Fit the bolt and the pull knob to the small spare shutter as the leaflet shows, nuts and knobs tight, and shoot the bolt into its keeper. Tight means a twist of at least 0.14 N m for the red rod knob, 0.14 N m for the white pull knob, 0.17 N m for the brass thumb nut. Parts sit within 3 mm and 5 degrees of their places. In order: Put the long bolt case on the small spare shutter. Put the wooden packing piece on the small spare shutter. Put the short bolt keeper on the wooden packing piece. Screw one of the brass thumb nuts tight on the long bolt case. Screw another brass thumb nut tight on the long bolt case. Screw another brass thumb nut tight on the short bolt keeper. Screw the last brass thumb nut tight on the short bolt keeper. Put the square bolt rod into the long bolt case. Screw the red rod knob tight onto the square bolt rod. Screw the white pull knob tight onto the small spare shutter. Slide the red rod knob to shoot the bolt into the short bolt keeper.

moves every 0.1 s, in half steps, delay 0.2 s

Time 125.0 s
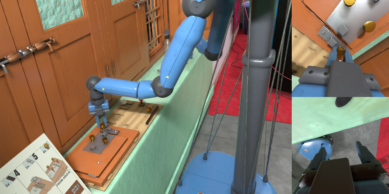C528 R555668684500600500547500588094e582630612 L426683524500600500400500500023e503625504

L498500499500618500500
L498500499500618500500
L498500499500618500500
L498500499500618500500
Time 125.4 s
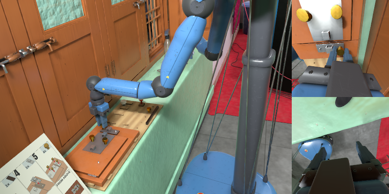C528 R555668684500600500547500588094e582630612 L426683524500600500437500577023e503625504

L498500499500618500500
L498500499500618500500
L498500499500618500500
L498500499500618500500
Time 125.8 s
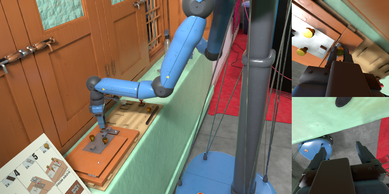C528 R555668684500600500547500588094e582630612 L426683523500600500521500598023e503625504

L497500501500618500500
L497500501500616500500
L497500501500618500500
L499500502500618500500
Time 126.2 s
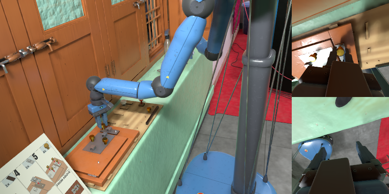C528 R555668684500600500547500588094e582630612 L426683523500600500590500544023e503625504

L499500502500618500500
L499498502500618500500
L500500500500618500500
L500500500500610500500
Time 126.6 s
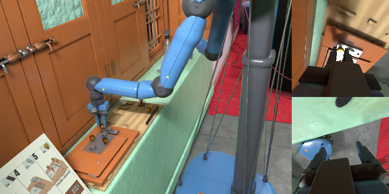C528 R555668684500600500547500588094e582630612 L426683523500600500591500458023e503625504

L500500500500566500500
L500500500500522500500
hold
hold
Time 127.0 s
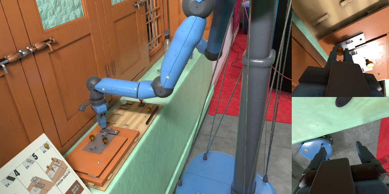C528 R555668684500600500547500588094e582630612 L426683523500600500548500412023e503625504

L500500500500500500515
L500500500500500500507
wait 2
L500500500500492500500
L500498500500450500500
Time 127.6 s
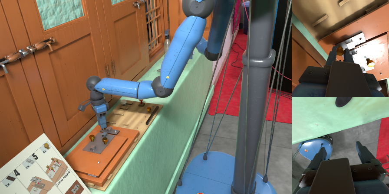C528 R555668684500600500547500588094e582630612 L426683523500600500548500412038e503625504

L500498500500406500500
L500498500500388500500
L502498501500384500500
L502500501500382500500
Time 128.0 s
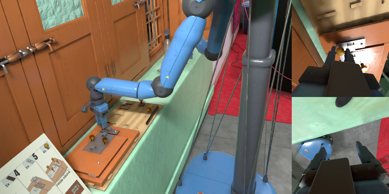C528 R555668684500600500547500588094e582630612 L425683523500600500583500444030e503625504

L500500500500382500500
L500500500500382500500
L501498498500382500500
L501500498500382500500
